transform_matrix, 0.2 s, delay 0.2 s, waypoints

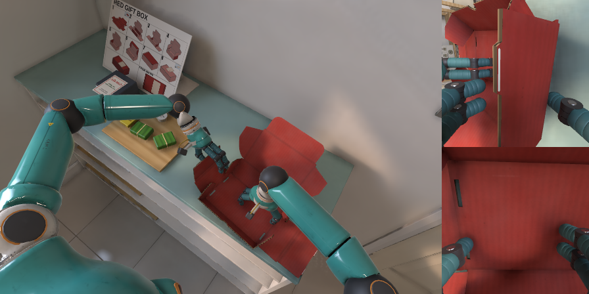R 509 -67 839, 4 1 -100, 2 100 1, 97, tips 0 -57 145, 12 57 147, -12 56 146. L 523 118 901, -7 -71 -70, 7 70 -71, 66, tips 0 43 140, 12 -40 141, -12 -40 141. Base. Camera 158 -110 1645, 49 29 -82, 59 -80 7
right matrix: -0.999 0.019 0.045 0.509 0.020 1.000 0.011 -0.067 -0.045 0.012 -0.999 0.839; gripper: 0.097; thumb: 0.000 -0.057 0.145; index: 0.012 0.057 0.147; middle: -0.012 0.056 0.146
left matrix: -0.995 0.070 -0.072 0.523 0.100 0.701 -0.706 0.118 0.001 -0.709 -0.705 0.901; gripper: 0.066; thumb: 0.000 0.043 0.140; index: 0.012 -0.040 0.141; middle: -0.012 -0.040 0.141
base: 0.000 0.000 0.000

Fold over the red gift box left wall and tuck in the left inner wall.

right matrix: -0.999 0.020 0.045 0.509 0.021 1.000 0.013 -0.067 -0.045 0.014 -0.999 0.830; gripper: 0.082; thumb: 0.000 -0.052 0.146; index: 0.012 0.055 0.148
left matrix: -0.995 0.066 -0.074 0.521 0.099 0.675 -0.732 0.084 0.001 -0.735 -0.678 0.945; gripper: 0.062; thumb: 0.000 0.039 0.140
